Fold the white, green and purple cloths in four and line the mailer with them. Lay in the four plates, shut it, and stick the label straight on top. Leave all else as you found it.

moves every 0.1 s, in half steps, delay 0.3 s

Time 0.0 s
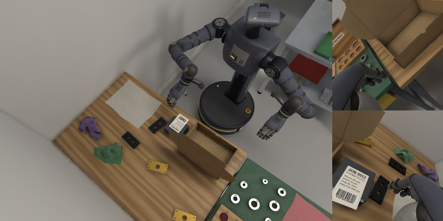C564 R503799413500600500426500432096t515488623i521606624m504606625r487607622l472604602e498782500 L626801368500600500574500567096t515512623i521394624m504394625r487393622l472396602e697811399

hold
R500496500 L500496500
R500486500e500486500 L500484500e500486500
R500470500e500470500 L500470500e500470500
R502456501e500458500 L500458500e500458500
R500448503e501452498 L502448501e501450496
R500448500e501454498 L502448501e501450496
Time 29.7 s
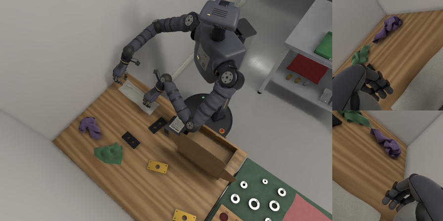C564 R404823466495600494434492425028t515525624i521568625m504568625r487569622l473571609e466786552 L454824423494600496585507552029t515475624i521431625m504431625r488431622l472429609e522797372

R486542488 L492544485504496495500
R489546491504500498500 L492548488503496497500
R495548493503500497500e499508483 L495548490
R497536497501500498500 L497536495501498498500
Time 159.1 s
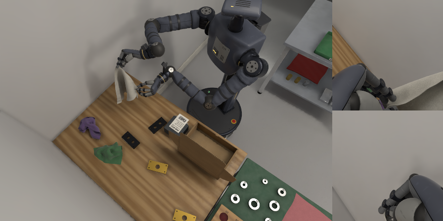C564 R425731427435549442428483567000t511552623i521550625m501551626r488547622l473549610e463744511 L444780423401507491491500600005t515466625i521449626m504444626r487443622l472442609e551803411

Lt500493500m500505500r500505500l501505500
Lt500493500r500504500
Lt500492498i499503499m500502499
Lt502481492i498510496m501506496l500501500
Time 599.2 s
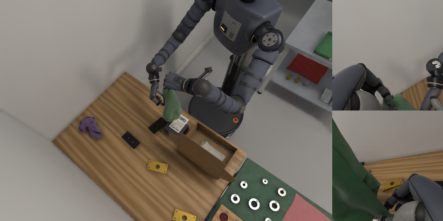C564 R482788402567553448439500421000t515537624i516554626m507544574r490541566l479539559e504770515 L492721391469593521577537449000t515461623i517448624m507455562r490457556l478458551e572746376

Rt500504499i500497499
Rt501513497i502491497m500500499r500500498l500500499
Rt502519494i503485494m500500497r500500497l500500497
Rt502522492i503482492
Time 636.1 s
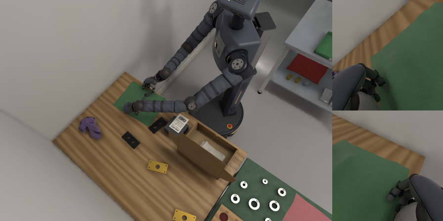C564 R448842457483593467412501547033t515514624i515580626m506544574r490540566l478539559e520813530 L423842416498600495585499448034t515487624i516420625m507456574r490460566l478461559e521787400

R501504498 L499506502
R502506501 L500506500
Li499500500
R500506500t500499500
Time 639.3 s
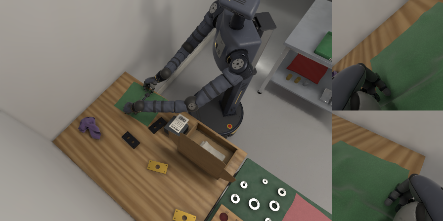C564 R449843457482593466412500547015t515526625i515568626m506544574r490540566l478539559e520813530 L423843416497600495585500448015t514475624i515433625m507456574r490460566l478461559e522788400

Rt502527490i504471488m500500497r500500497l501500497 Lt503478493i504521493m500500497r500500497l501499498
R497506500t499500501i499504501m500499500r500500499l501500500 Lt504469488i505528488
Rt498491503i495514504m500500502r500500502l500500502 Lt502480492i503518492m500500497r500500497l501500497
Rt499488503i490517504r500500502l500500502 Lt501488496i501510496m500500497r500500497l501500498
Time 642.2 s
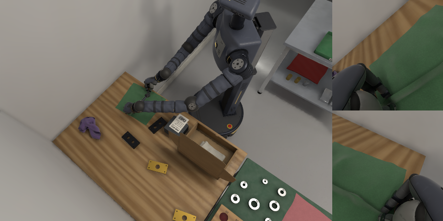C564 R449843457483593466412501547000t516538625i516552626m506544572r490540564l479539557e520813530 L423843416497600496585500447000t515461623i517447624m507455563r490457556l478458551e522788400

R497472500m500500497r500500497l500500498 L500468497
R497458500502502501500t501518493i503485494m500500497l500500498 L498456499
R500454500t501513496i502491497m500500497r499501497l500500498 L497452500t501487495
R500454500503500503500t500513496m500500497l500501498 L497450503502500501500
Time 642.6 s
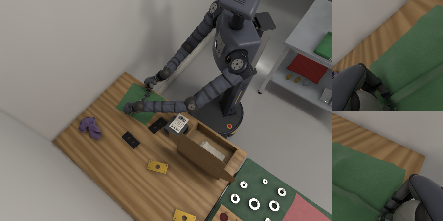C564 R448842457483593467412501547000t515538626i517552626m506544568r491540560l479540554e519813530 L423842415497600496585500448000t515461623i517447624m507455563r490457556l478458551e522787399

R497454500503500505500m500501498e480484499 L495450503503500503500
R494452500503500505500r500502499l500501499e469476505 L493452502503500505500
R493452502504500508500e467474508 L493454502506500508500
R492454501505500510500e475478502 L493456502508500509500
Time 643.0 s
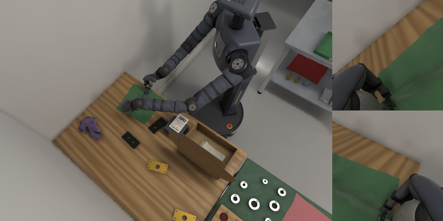C564 R448832457481593468412499548000t516539626i518552626m506544564r490541557l479541552e516810529 L422831416496600496585501448000t515461623i517447624m507455563r490457556l478458551e522785397

R492456501505500510500e481482497 L492456504507500511500
R489456501507500511500 L489456504507500511500
R488458505507500511500 L488456505507500511500
R486458507505500510500 L486458507505500510500
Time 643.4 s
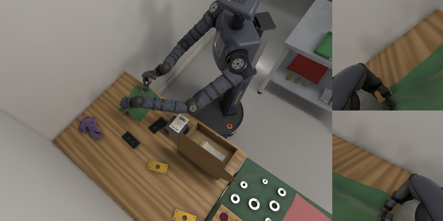C564 R446821457475593471413492548000t515539626i517552626m506545564r490542556l478541551e511805529 L420821416490600501585509448000t515461623i517447624m507455563r490457556l478458551e522783394

R484460510505500510500 L484462510505500510500
R478462513505500510500 L480464512507500511500
R474464515505500512500 L477464512507500511500
R470464517505500512500 L476466513507500511500
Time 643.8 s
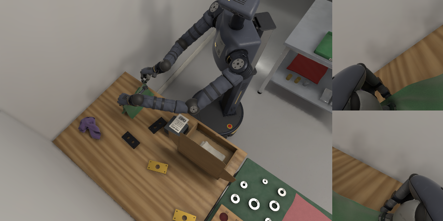C564 R443812459468592475414483547000t515539625i517552626m506545564r490542556l478541551e508802529 L417812417483598505584517448000t515461623i517447624m507455563r490457556l478458551e522782394

R470468517505500510500 L473468516507500511500
R473472514505500510500 L473472516505500510500
R481482510504500508500 L480480512502498507500
R489490507 L489488507502498504500
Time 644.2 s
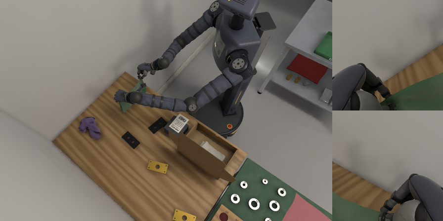C564 R437804462461590479415474546000t515539625i517552626m506545564r490542556l478541551e504799531 L412804421475596510582526449000t515461623i517447624m507455563r490457556l478458551e519780397

hold
hold
hold
hold
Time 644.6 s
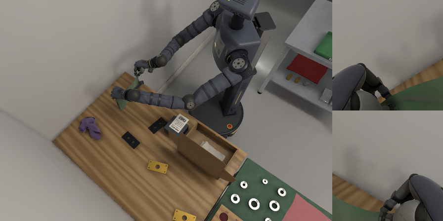C564 R433801464457588481417470546000t514539625i517552626m506545564r490542556l478541551e503797532 L408801423471595512581531451000t515461623i517447624m507455563r490457556l478458551e517778398

L500500500
hold
R500500503
hold
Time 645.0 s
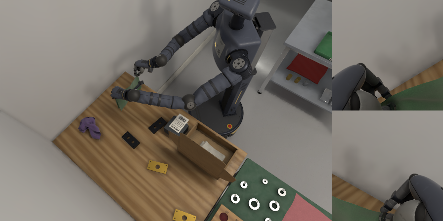C564 R433801464457588481417469546000t514539625i517552626m506545564r490542556l478541551e503797532 L408801423471595512581531451000t515461623i517447624m507455563r490457556l478458551e518778398

hold
hold
hold
hold
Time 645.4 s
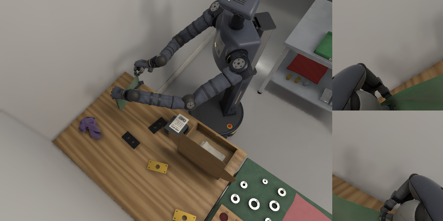C564 R433801464457588481417470546000t514539625i517552626m506545564r490542556l478541551e503797532 L408801423471595512581531451000t515461623i517447624m507455563r490457556l478458551e518778398

hold
hold
hold
hold
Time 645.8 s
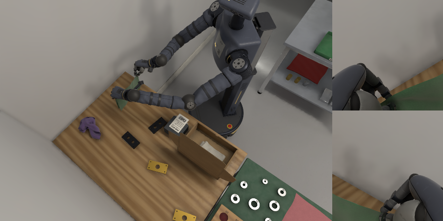C564 R433801464457588481417470546000t514539625i517552626m506545564r490542556l478541551e503797532 L408801423471595512581531451000t515461623i517447624m507455563r490457556l478458551e517778398

hold
hold
hold
hold
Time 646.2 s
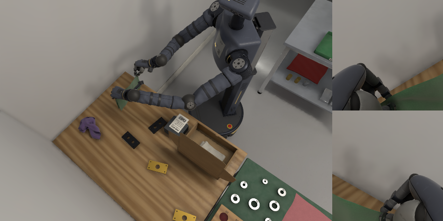C564 R433801464457588481417470546000t514539625i517552626m506545564r490542556l478541551e503797532 L408801423471595512581531451000t515461623i517447624m507455563r490457556l478458551e517778398

hold
hold
hold
hold
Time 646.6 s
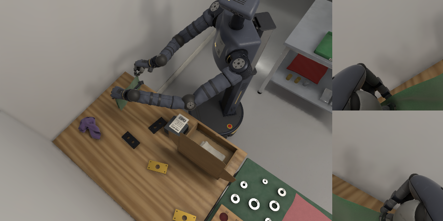C564 R433801464457588481417470546000t514539625i517552626m506545564r490542556l478541551e503797532 L408801423471595512581531451000t515461623i517447624m507455563r490457556l478458551e518778398

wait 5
R503506500e497498503 L502506501500502500500
R504512498502500501500 L502512501
R507522498 L502524501
R508532496 L503532500
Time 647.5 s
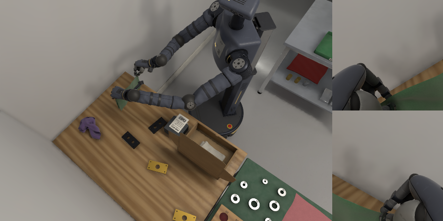C564 R433801464457588481417470546000t514539625i517552626m506545564r490542556l478541551e503797532 L408801423471595512581531451000t515461623i517447624m507455563r490457556l478458551e518778398

R511536493 L507536495
R515536489 L512534492
R520534486 L519534487
R521532484 L523532482
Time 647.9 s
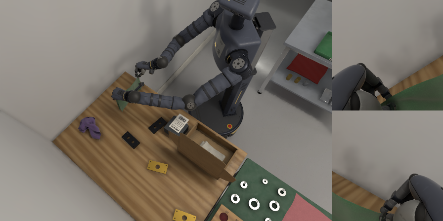C564 R435806464457588482417469546000t513539625i517552626m506545564r490542556l478541551e505800532 L408806423471595512581531450000t515461623i517447624m507455563r490457556l478458551e519781399

R523532482 L525530482
R524530484 L525528482
R524528484e511510496 L523528485
R523526485e510508495 L521528484
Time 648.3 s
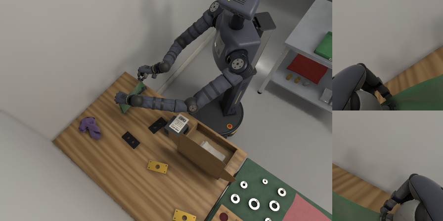C564 R439814461457588481417469546000t513539625i517552626m506545564r490542556l478541551e508803531 L412814420471595512581531450000t515461623i517447624m507455563r490457556l478458551e524787396

R524528484e514510493 L523528485
R528528482 L524528484
R528526482 L525526482
R525526482 L525526482
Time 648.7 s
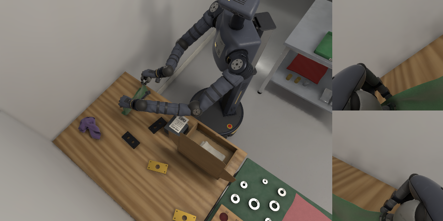C564 R444820457457588481417469546000t513539625i517552626m506545564r490542556l478541551e511806529 L417820416471595512581531450000t515461623i517447624m507455563r490457556l478458551e529791393

R525526482e504502495 L525526482
R527524484e493494499 L525526482
R526524485e490490499 L526524485e528512482
R527524484502498501500e491490495 L529524485502500501500e531512482
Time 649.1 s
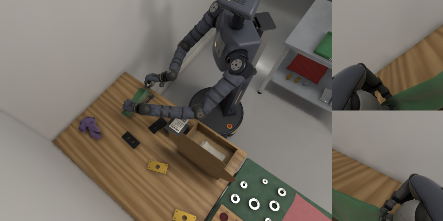C564 R449826453457588481417469546000t513539625i517552626m506545564r490542556l478541551e514807527 L423826412471595512581531450000t515461623i517447624m507455563r490457556l478458551e534795390

R528522482e492488491 L530526483
R530522480500500503500e493488486 L530526480502500504500
R528522479500500503500e493488484 L528524482
R527524481503500503500e494490482 L530522480502500501500
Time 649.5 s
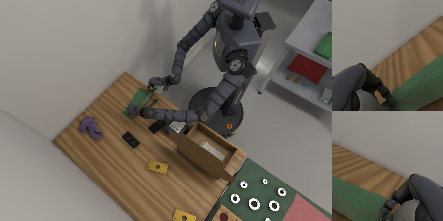C564 R455831449456588482417467545000t513539625i517552626m506545564r490542556l478541551e512805526 L429831409470595512581532450000t515461623i517447624m507455563r490457556l478458551e541798386

R530520480503500503500e494488479 L528520482503502503500
R531518479e498488477 L530520480502502504500
R530516480500500503500e505494478 L530516480502500504500
R530516483502500504500 L528514479
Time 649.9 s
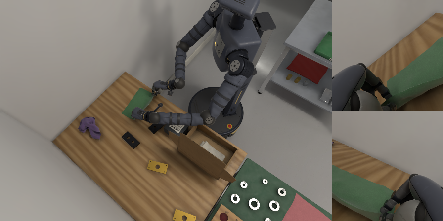C564 R461836445454587483418465545000t513539625i517552626m506545564r490542556l478541551e510803522 L435836404468594514580534451000t515461623i517447624m507455563r490457556l478458551e548801383

R524512487 L521512484502500501500
R513506490502500501500 L512506492
R505502497 L504502498502500501500
hold
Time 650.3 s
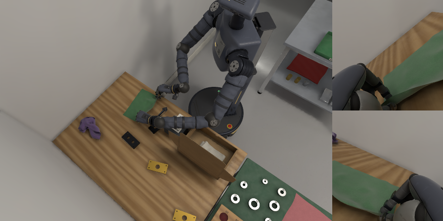C564 R468840441452586484419463544000t513539625i517552626m506545564r490542556l478541551e512803518 L441840400466593515579536451000t515461623i517447624m507455563r490457556l478458551e554803381

hold
hold
R500500500
hold
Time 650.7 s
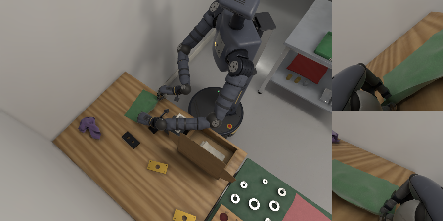C564 R469840440451586484419462544000t513540625i517552626m506545564r490542556l478541551e513803517 L441840399465593516579538451000t515461623i517447624m507455563r490457556l478458551e554803381

hold
L500500503
hold
hold
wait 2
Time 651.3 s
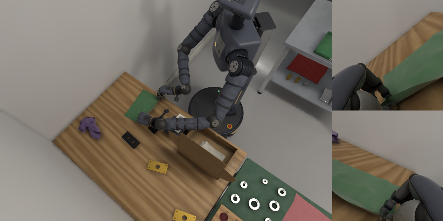C564 R469840440451586484419462544000t513540625i517552626m506545564r490542556l478541551e513803517 L441840400466593516579538451000t515461623i517447624m507455563r490457556l478458551e554803381

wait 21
Rt502510497l500500501 Lt502488496
Rt502503498i499498499m500499503r500499502l500500502 Lt501495498i501504498m500501503r500501502l500500501
Rt502493499i498509500m500500506r500498506l500499503 Lt500506501i499493501m499501504r500502506l501502506
Rt502487499i498517500m500499510r500500506l500499505 Lt500512501i499487501m499501509l501502507
Rt501487500i498515499m500498505r500499506l500499503 Lt500513502i498486502
Rt500492500i499508499m500499504r500499505l500500502 Lt500508501i499492501m500500505r500500502l500501503
Ri500501500r500499503l500500502 Lm500500502r500500502
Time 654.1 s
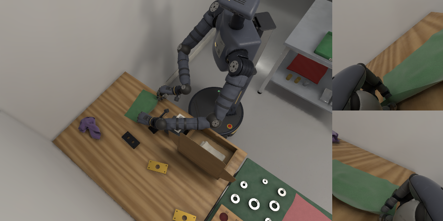C564 R469840440451586484419462544003t515534624i516560626m506544570r490541561l478540555e513803517 L441840400466593516579538451003t515466623i516441625m506456568r490459561l479460556e554803381

Lm500500502r500500502
Lr500500502
Rl501499502
Lr500501501
Lr500501501
